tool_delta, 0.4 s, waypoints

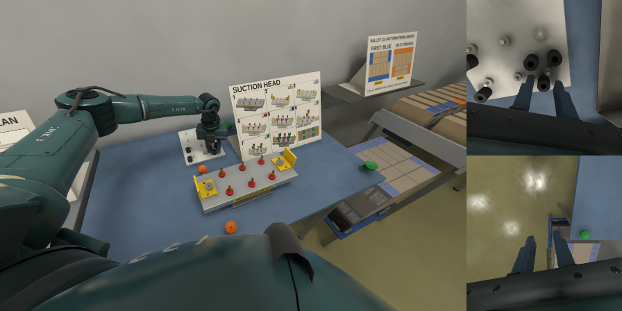R 480 181 165, 0 100 0, -58 0 82, 29. L -82 462 480, 0 100 0, 100 0 -4, 32. Base. Head 15 46. Camera 1343, 0 72 69, 100 0 0

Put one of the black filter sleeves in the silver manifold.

L500500500500500500468
